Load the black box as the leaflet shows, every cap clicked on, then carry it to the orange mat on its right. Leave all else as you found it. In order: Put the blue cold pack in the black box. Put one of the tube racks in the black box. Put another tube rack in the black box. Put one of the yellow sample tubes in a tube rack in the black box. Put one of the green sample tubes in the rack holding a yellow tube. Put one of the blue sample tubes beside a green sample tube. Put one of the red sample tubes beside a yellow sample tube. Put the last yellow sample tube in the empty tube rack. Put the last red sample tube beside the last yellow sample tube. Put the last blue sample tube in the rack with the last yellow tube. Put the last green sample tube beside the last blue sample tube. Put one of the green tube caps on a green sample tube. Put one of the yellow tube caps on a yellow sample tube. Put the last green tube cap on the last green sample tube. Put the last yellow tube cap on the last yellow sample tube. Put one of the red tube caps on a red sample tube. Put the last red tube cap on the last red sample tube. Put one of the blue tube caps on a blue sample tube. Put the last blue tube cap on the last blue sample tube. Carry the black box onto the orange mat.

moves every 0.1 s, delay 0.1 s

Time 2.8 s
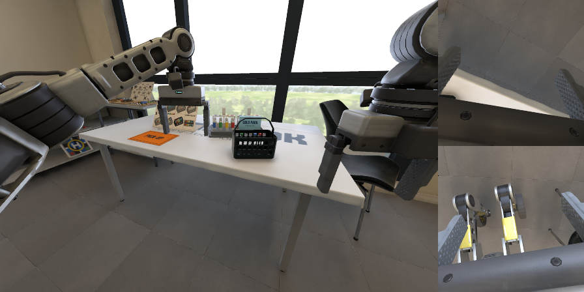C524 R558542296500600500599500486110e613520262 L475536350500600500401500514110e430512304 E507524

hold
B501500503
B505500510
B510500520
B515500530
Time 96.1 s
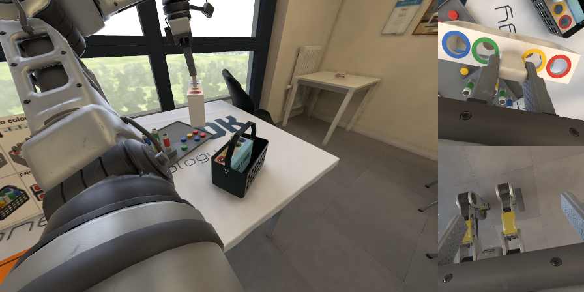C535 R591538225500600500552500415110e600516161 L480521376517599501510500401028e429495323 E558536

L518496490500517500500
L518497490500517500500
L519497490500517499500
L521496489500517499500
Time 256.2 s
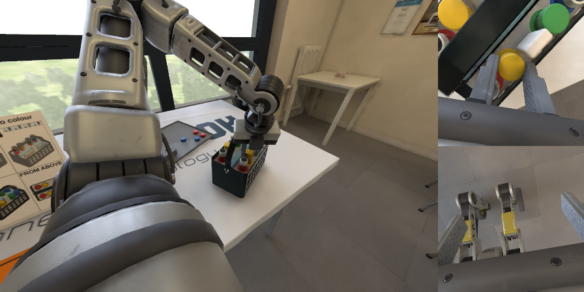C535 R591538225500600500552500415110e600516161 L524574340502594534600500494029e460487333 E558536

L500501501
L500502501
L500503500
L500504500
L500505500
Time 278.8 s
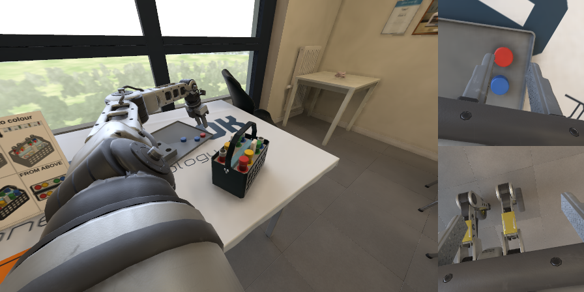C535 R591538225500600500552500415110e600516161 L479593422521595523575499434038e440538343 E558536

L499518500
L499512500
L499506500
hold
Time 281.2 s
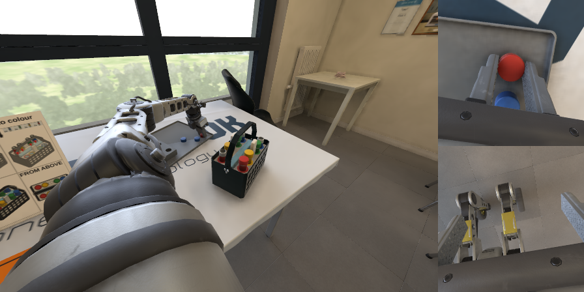C535 R591538225500600500552500415110e600516161 L478607423520595523574500433029e442543343 E558536

L500480499
L500476498
L502473494500503500500
L505472488500506500500
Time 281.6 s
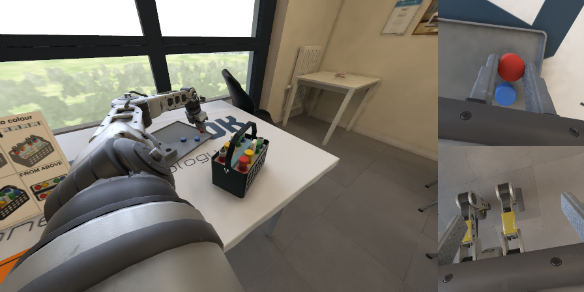C535 R591538225500600500552500415110e600516161 L478598422520595523574500433029e441540343 E558536

L509471479500507500500
L512469470499507500500
L514469461499507500500
L515470455499508499500
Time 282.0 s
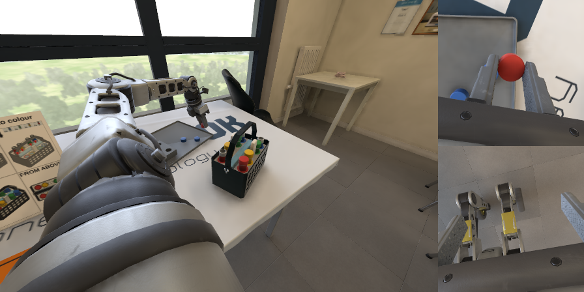C535 R591538225500600500552500415110e600516161 L482585412522595521567501426029e434528339 E558536

L515472453499508499500e482466479
L514473455499507500500
L510475457499507500500
L506476457500507499500
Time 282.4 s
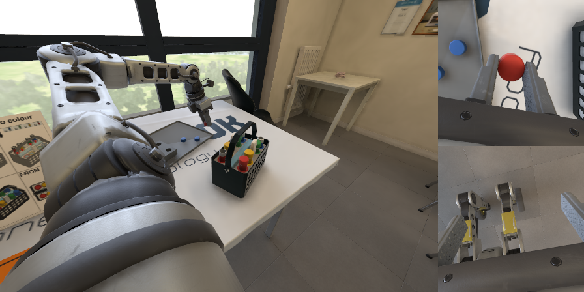C535 R591538225500600500552500415110e600516161 L488573393524595518559501419029e426513331 E558536

L501477456500507499500
L498477454499508500500
L496476452499508500500
L495477451499507500500
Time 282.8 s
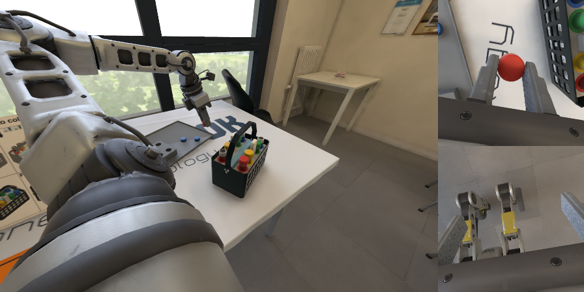C535 R591538225500600500552500415110e600516161 L488564373526595515549500413029e420503320 E558536

L499481454500507499500
L505485458500508499500
L514491463499507500500
L522498468499506500500
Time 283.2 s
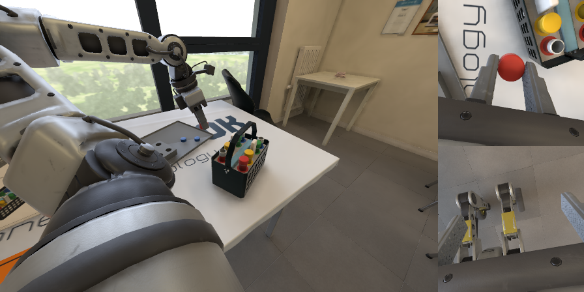C535 R591538225500600500552500415110e600516161 L488556354528595513540500408029e413499307 E558536

L530507473499506500500
L533513478500505500500
L526519488
L516522497500501499500
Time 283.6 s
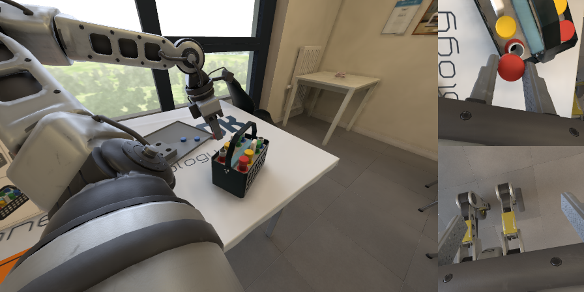C535 R591538225500600500552500415110e600516161 L500560343528595510533500406029e417498311 E558536

L508522500
L503518501
L500512501
L499508500
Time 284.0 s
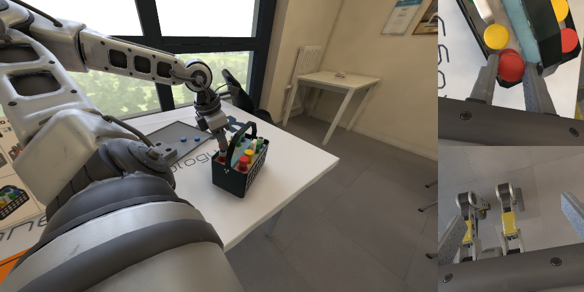C535 R591538225500600500552500415110e600516161 L503568344529595510533500406029e420498317 E558536

L500504500
hold
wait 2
L500501500
L499503499
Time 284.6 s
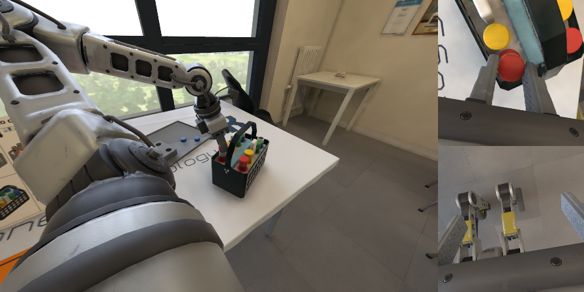C535 R591538225500600500552500415110e600516161 L503570344529595510533500406029e420499317 E558536

L499504498
L500503499
hold
hold
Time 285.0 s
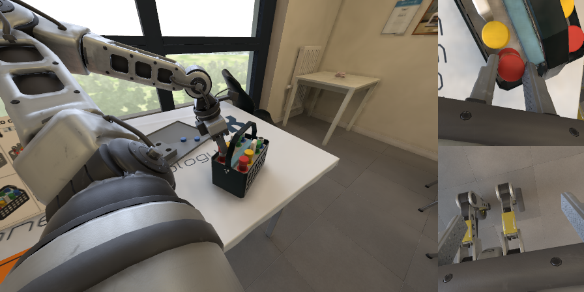C535 R591538225500600500552500415110e600516161 L503571343529595510533500406029e420499317 E558536

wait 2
L500501500
L500502500500500501500
L499503500
L500504500
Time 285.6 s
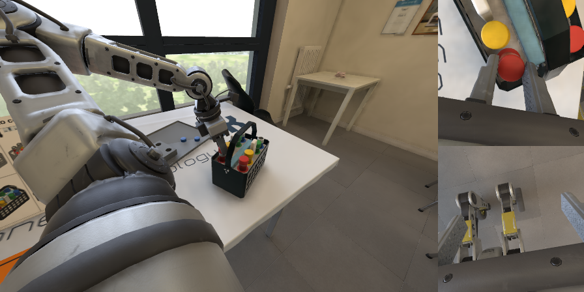C535 R591538225500600500552500415110e600516161 L503572343528595510533500406029e421499318 E558536

L500505500
L500504500
L500503500
hold
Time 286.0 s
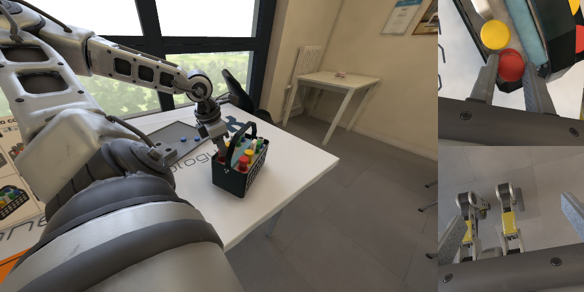C535 R591538225500600500552500415110e600516161 L503573343528595510533500406029e421499318 E558536

hold
hold
L500501500
L500502500
L500503500
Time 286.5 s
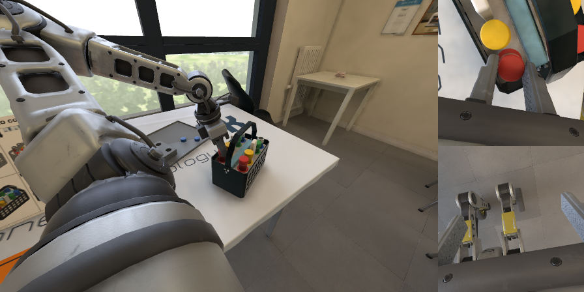C535 R591538225500600500552500415110e600516161 L503574343528595510533500406029e421499318 E558536

L500505500
L500506500500500500500
L500507499
L500508499
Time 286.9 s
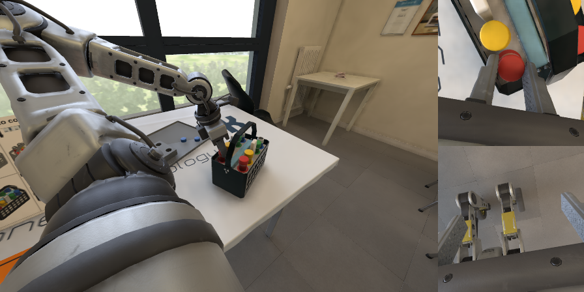C535 R591538225500600500552500415110e600516162 L503574343529595511533500406029e421499319 E558536

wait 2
L499507500
L499505500
L499503499
L499500499
L500498499
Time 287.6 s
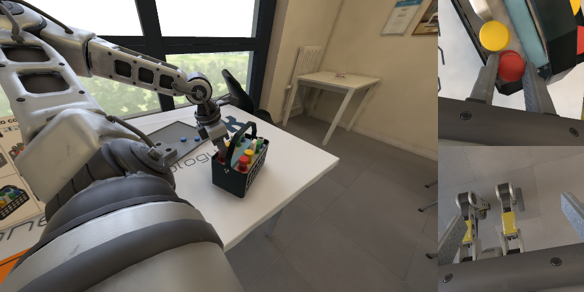C535 R591538225500600500552500415110e600516161 L503574343529595511533501406029e421499318 E558536

L500496500
L500495500
hold
hold
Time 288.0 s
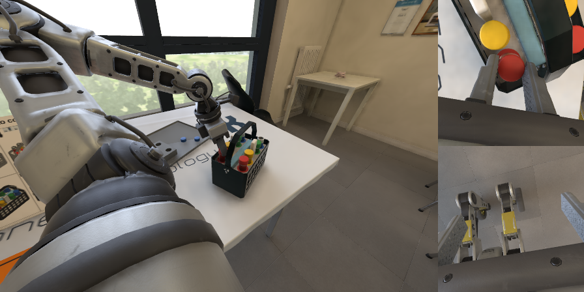C535 R591538225500600500552500415110e600516161 L503573343529595510533500406029e421499318 E558536

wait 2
L500502501
L500503501
L500504500
L500504500
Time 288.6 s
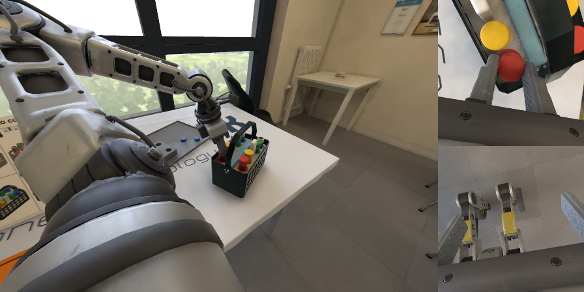C535 R591538225500600500552500415110e600516161 L503573343529595510533500406029e421499318 E558536

L500503500
hold
hold
L500501500500500500514
L500501500500500500505
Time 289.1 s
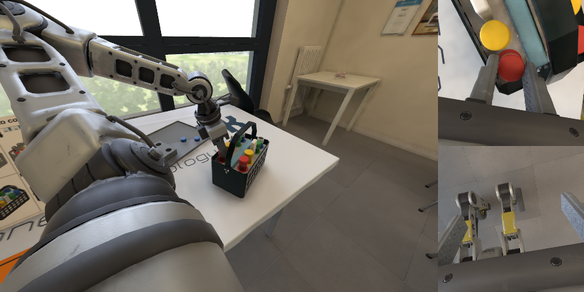C535 R591538225500600500552500415110e600516161 L503574343529595510533500406029e421499319 E558536

hold
L500500499
hold
hold
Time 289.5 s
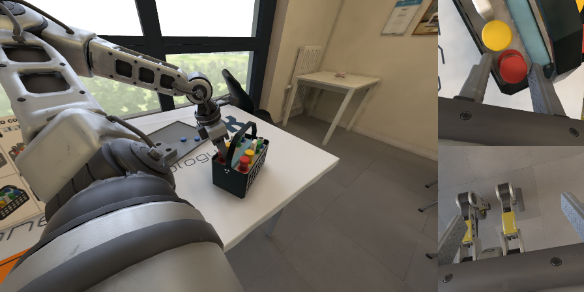C535 R591538225500600500552500415110e600516161 L503574343529595510533500406043e421499318 E558536

hold
hold
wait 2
L500497500
L500493500
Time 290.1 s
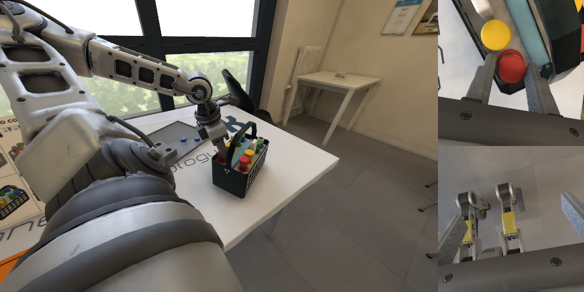C535 R591538225500600500552500415110e600516161 L503574343529595510533500406034e421499318 E558536

L499486500
L496480500
L490473501
L484469504
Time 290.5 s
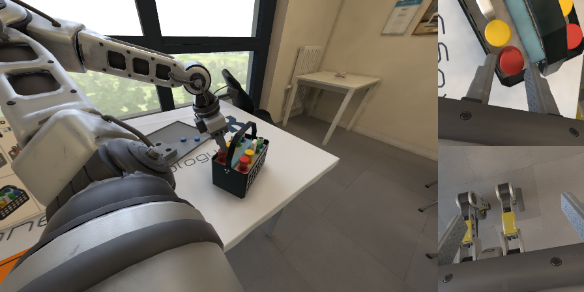C535 R591538225500600500552500415110e600516161 L502567343529595510533500406034e420498316 E558536

L476470512
L470476519500500500504
L471488523500504504500
L475499526500509509500
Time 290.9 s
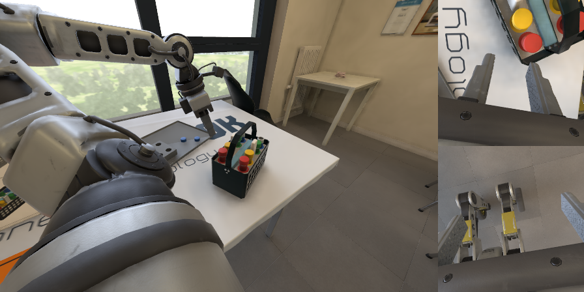C535 R591538225500600500552500415110e600516161 L491556349529595510532501405038e414498307 E558536

L482507530500512511500
L486509534500512511500
L489511536500512511500
L492512537501512511500
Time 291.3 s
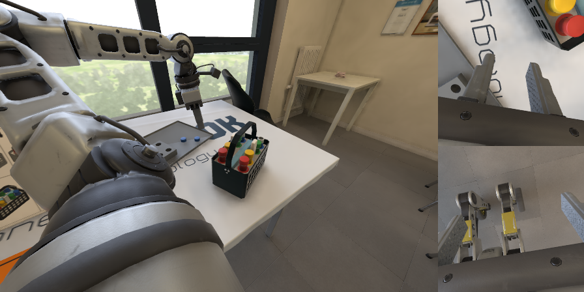C535 R591538225500600500552500415110e600516161 L484558362515599506515504401038e417500313 E558536

L494514538501512512500
L494514539501511512500
L494516538501511511500
L492516537501511510500
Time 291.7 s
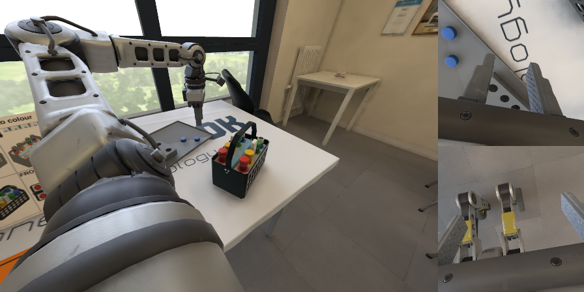C535 R591538225500600500552500415110e600516161 L481564378500600505497505400038e426504326 E558536

L490519538501511509500e517527524
L489521538501509508500
L491521532501507507500
L493518525501505505500
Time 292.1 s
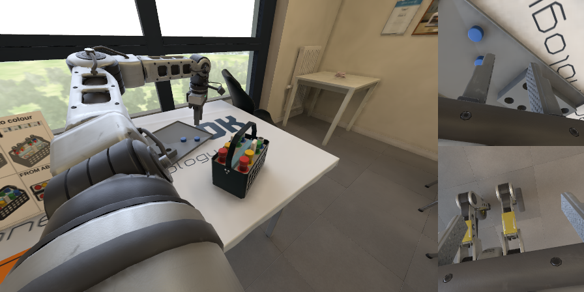C535 R591538225500600500552500415110e600516161 L477571392489599506483505402038e433516337 E558536

L494516522501504504500
L493517521501504504500
L492522523500506505500e523483508
L492525525500507506500e533477509
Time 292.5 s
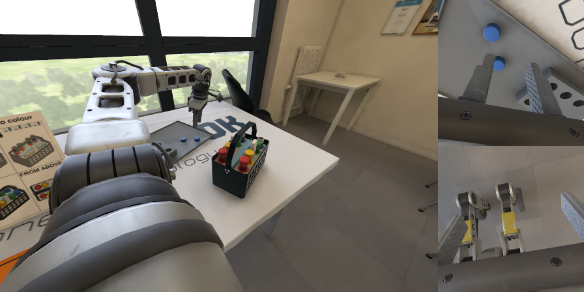C535 R591538225500600500552500415110e600516161 L474580403482598508475503403038e439522341 E558536

L493528524501508507500e537484510
L495530519501508507500
L497529513501507506500
L499527506
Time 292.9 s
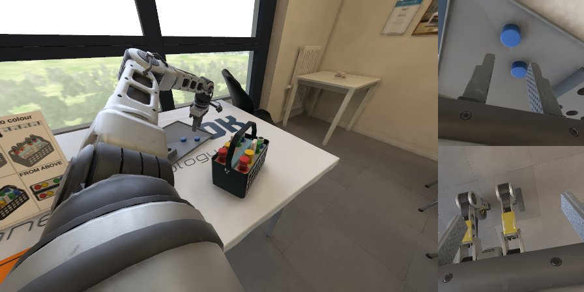C535 R591538225500600500552500415110e600516161 L471592412473596510464500407038e453516345 E558536

L500521502
L500515501
L500509501
L500504500
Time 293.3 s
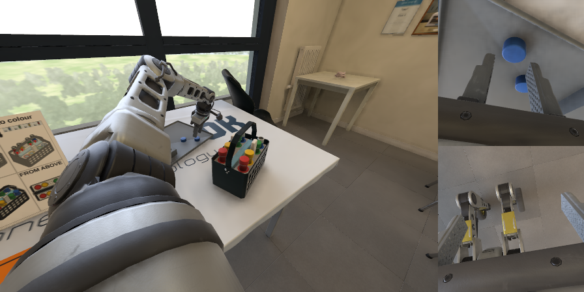C535 R591538225500600500552500415110e600516161 L471600414472595511462500407038e458519347 E558536

hold
hold
L499504499
L499508499500500501500
L499512498
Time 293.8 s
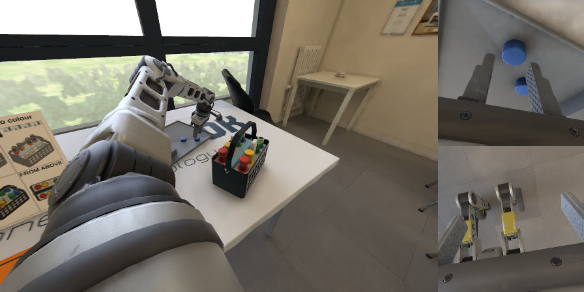C535 R591538225500600500552500415110e600516161 L471601413472595512462500407038e458520347 E558536

L499513499
L499511499
L500507499
hold
